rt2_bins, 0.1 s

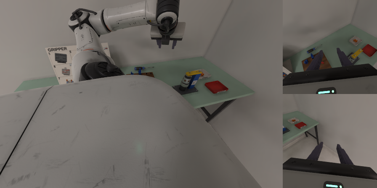R 616 -192 318, 70 40 -59, 50 -87 0, 60. L 371 568 326, 43 62 -65, 85 -52 5, 60. Base. Head 75 48. Camera 91 76 530, 18 65 -74, 96 -27 0

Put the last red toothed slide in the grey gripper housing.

0 128 128 128 128 128 128 136 125 136 118 128 130 143 129 128 128 128 128 128
